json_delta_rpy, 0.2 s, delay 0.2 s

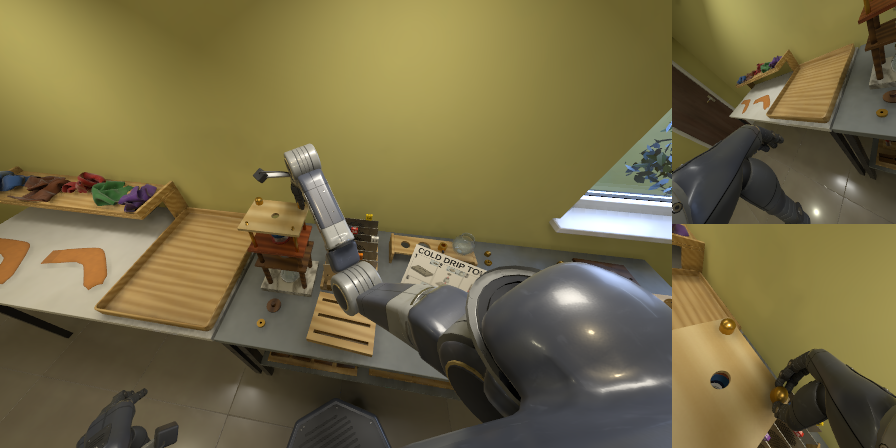R 652 -174 390, -1 0 -100, 97 -23 -1, 16, tips 13 31 124, 24 62 125, 5 61 125, -10 43 56, -22 42 51. L 297 296 254, 13 4 -99, -95 -28 -13, 96, tips 15 12 123, 21 -106 124, 4 -106 125, -13 -107 122, -28 -104 102. Base. Head -26 46. Camera 105 -36 861, 63 -30 -72, -44 -90 0

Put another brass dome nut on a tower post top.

{"right": {"position": {"x": 0.3, "y": -0.1, "z": -0.1}, "rotation": {"roll": -0.2, "pitch": -0.1, "yaw": -21.5}, "grip": 0.01}}
